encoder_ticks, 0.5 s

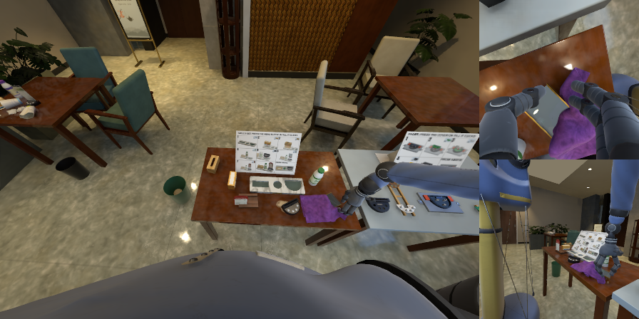R joints 75 71 -121 100 -47 -12 -43, 525 -591 806, -2 0 -100, -93 37 2, 44, tips 0 -36 177, 15 31 179, -15 29 177. Torso joints 935. Base. Camera 130 -5 1742, 59 5 -80, 8 -100 -1
2899,2855,673,3183,1517,1913,1563,44,0,-36,177,15,31,179,-15,29,177,935,0,0,2048

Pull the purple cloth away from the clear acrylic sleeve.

2914,2868,682,3200,1491,1913,1568,40,0,-32,176,15,30,179,-15,29,178,936,0,0,2048
